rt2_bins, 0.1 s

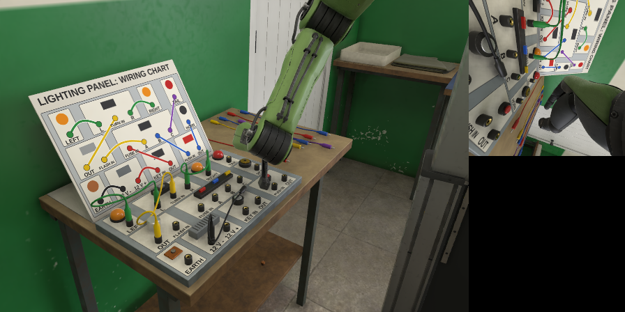R -48 -489 930, -88 5 -47, -7 -100 2, 11, tips 15 29 124, 15 65 125, 7 44 74, -10 41 66. Camera 693 -148 1332, -77 -44 -47, -50 87 1

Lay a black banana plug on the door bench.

0 136 127 128 130 120 135 226 128 128 128 128 128 128 128 128 128 128 128 128
